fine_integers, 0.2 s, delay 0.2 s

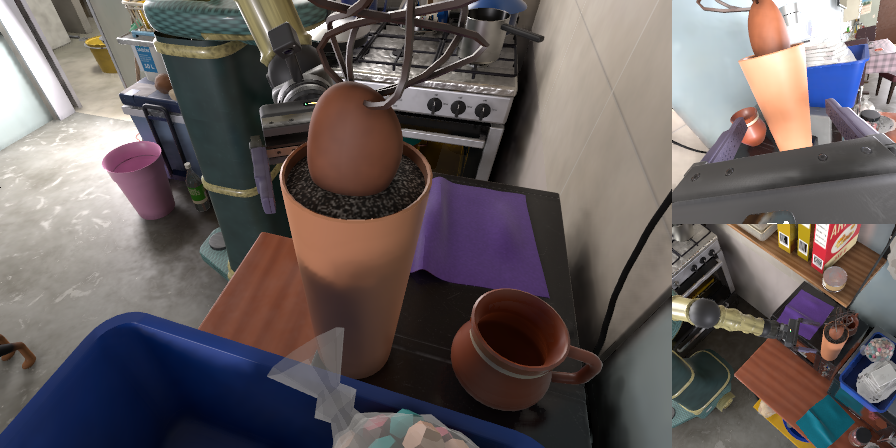R 430 -611 1188, 51 -86 -8, -86 -51 0, 110. Camera 526 -869 1409, -25 67 -70, 95 32 -3
42985,-61115,118765,16666,-9476,15401,11000

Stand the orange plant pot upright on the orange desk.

46387,-66559,118010,16672,-9481,15390,11000
